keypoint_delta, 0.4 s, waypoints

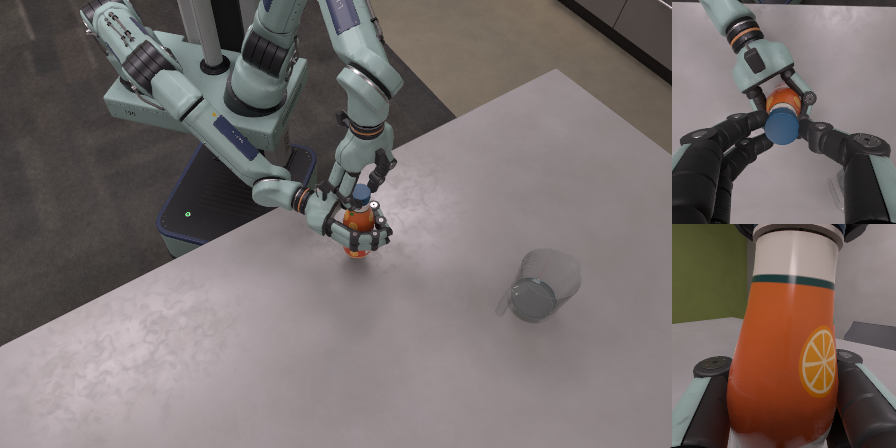R 101 945 610, 88 -1 -47, -47 -1 -88, 0, tips 0 -10 173, 15 1 175, -15 1 175. L 54 828 636, 0 100 0, 80 0 61, 29, tips 0 26 176, 15 -27 178, -15 -23 177. Camera 1085, 0 83 56, 100 0 0

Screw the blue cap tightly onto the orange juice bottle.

R500495502498505497498505497t500514494i500491496m500490496 L500506500495500478505500522t500478492i500519494m500516495
